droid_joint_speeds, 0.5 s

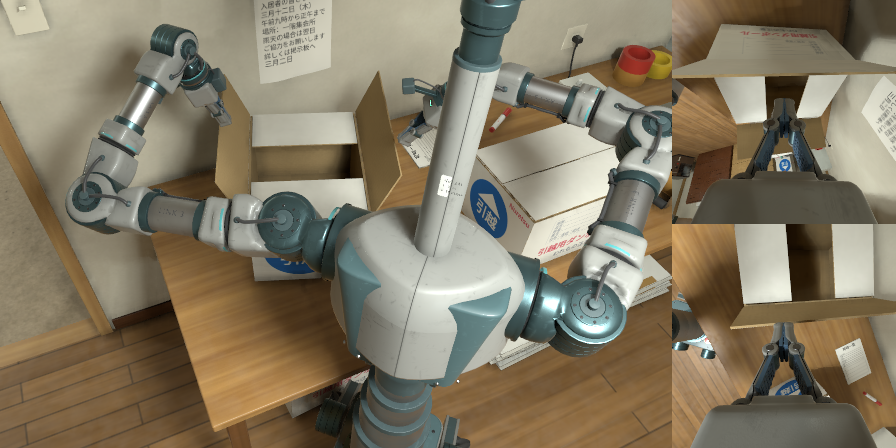R joints 112 14 -95 95 -63 57 -38, 440 143 393, -7 54 -84, 91 37 16, 0. L joints 126 105 -91 112 -78 100 -51, 335 523 405, 29 -19 -94, 86 47 18, 0. Torso joints 279. Base. Camera -528 -41 1218, 62 22 -75, 36 -93 3

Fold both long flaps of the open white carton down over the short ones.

[-0.15, 0.14, -0.09, 0.10, -0.13, -0.14, -0.07, 1.00, 0.02, 0.21, -0.18, -0.27, -0.09, -0.31, -0.48, 1.00, 0.003, 0.000, 0.000, 0.000]
